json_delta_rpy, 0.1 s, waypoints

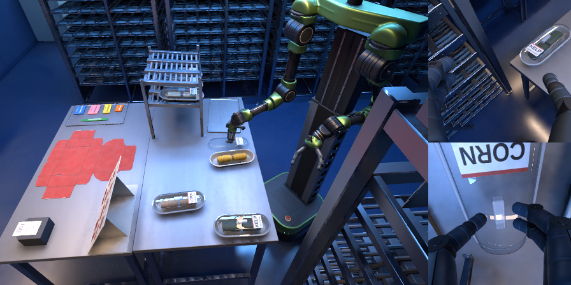R 415 -340 49, 20 -5 -98, 47 88 5, 33, tips 0 -26 146, 12 24 147, -12 25 146. L 381 248 324, 73 46 -51, 32 -88 -34, 116, tips 0 68 146, 12 -66 147, -12 -66 147. Base. Camera 1218 717 1289, -39 -61 -69, -84 54 0

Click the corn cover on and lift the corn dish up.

{"right": {"position": {"x": 0.2, "y": 0.2, "z": -3.2}, "rotation": {"roll": 0.0, "pitch": -0.1, "yaw": 0.0}, "thumb": {"thumb_x": 0.0, "thumb_y": -0.2, "thumb_z": 0.5}, "index": {"index_x": 0.0, "index_y": 0.7, "index_z": 0.3}, "middle": {"middle_x": 0.0, "middle_y": 0.6, "middle_z": -0.7}}, "left": {"position": {"x": -0.6, "y": 0.0, "z": 0.2}, "rotation": {"roll": -0.2, "pitch": 0.0, "yaw": 0.2}, "thumb": {"thumb_x": 0.0, "thumb_y": -0.6, "thumb_z": 0.1}, "index": {"index_x": 0.0, "index_y": 0.0, "index_z": -0.2}, "middle": {"middle_x": 0.0, "middle_y": 0.0, "middle_z": 0.1}}, "base": {"forward": 0.5, "left": 0.3, "turn_left": 0.0}}
